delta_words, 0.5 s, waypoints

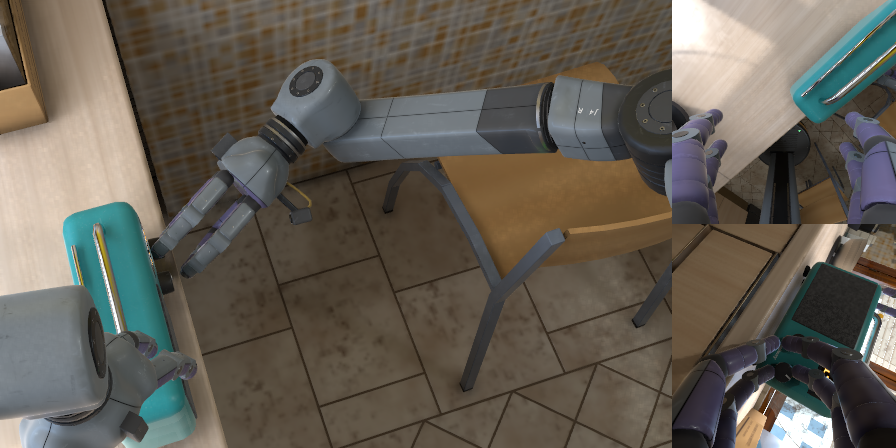R -156 1012 441, -65 26 -71, 16 -87 -46, 1, tips 22 -13 172, 22 7 171, -22 19 175, -22 -22 176. L -170 836 179, 0 100 0, 44 0 90, 151, tips 22 88 176, 22 -88 176, -22 -88 176, -22 88 176. Camera 1961, 3 90 43, 100 -4 0

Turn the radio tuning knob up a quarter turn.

R up 1 tipnear 3 tipright 1 open 1t500500499i500500500m500487495r500515495 L right 0
